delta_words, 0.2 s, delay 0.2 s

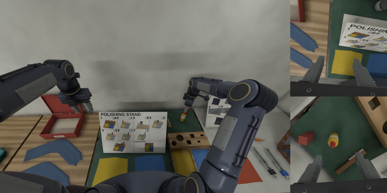R 301 625 512, -1 100 -1, -48 -1 -88, 64. L -297 429 335, 0 100 0, 100 0 7, 55. Base. Camera 811, 0 71 71, 100 0 0

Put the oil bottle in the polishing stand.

R right 14 down 31 away 18 tipaway 1 ccw 8 L right 0 tipaway 0 B500500500
